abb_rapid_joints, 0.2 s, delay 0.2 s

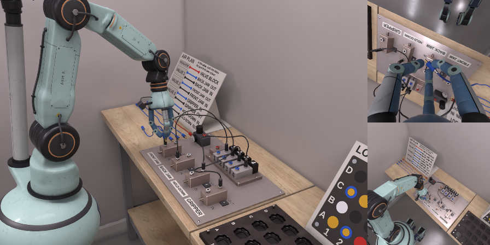R joints -2 0 122 -18 55 -59, 331 -50 161, -8 -26 -96, 29 92 -27, 17, tips 0 -19 147, 13 8 149, -13 8 149. Torso joints 255. Camera -279 -1015 755, 53 73 -44, 81 -59 -2
MoveAbsJ [-2.3,0.4,122.3,-18.3,55.2,-58.8], vmax, fine, tool0;
g_MoveTo 16.8;
Set_thumb [0.0,-19.0,146.8];
Set_index [12.7,8.1,149.4];
Set_middle [-12.7,8.2,149.3];
Set_torso [255.0];

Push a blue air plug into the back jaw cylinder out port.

MoveAbsJ [8.4,-1.9,122.6,-4.4,51.5,-76.9], vmax, fine, tool0;
g_MoveTo 13.5;
Set_thumb [0.0,-19.1,146.2];
Set_index [9.7,8.0,148.5];
Set_middle [-9.8,8.2,148.4];
